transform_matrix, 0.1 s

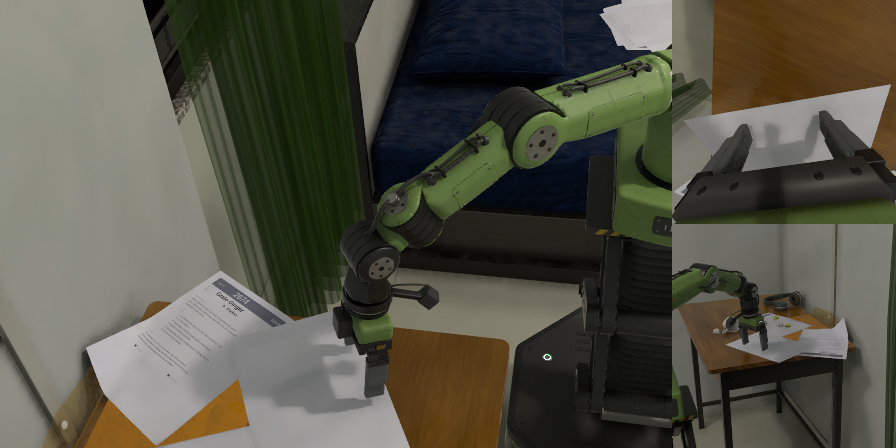R 403 -450 785, 7 -12 -99, 87 49 0, 94. Camera 1195 -177 1832, -70 -25 -67, -24 97 -11
matrix: -0.487 0.871 0.070 0.403 0.863 0.492 -0.116 -0.450 -0.136 0.004 -0.991 0.785; gripper: 0.094

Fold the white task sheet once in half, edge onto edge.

matrix: -0.489 0.870 0.070 0.402 0.862 0.494 -0.116 -0.450 -0.136 0.004 -0.991 0.783
